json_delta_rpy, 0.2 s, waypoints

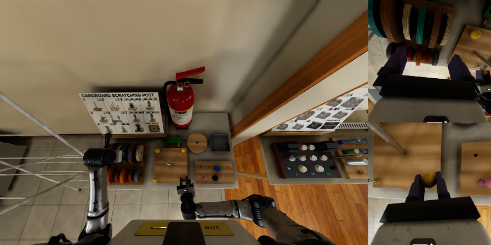R 156 0 47, 71 13 -69, 17 -99 -2, 28. L 287 347 189, 14 1 -99, 1 -100 0, 94. Base. Head 0 69. Camera 216 0 872, 36 0 -93, 0 -100 0

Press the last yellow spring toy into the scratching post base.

{"right": {"position": {"x": 0.9, "y": 0.0, "z": -1.6}, "grip": 0.00}}
